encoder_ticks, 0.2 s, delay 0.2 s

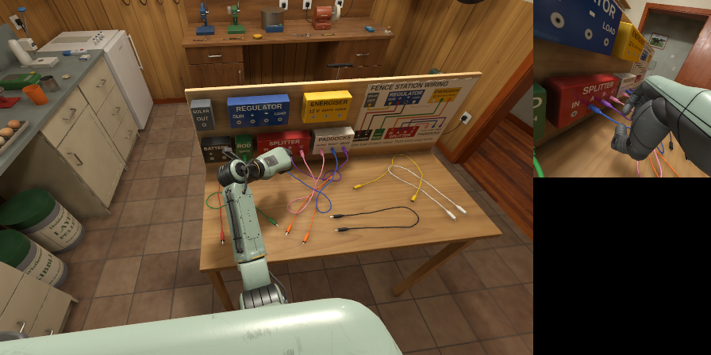R joints -99 27 92 -53 -81 74, 155 685 134, 24 46 -86, 88 27 39, 9, tips 22 36 129, 23 76 131, 8 52 90, -14 49 80. Torso joints 639. Base. Head 83 48. Camera 39 79 757, 8 66 -74, 99 -12 0
927,2355,3090,1446,1122,2891,9,22,36,129,23,76,131,8,52,90,-14,49,80,639,0,0,2048,2994,2595

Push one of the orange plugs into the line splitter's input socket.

927,2353,3084,1445,1126,2898,10,22,37,128,23,76,131,8,52,90,-14,49,80,668,0,0,2048,2994,2595
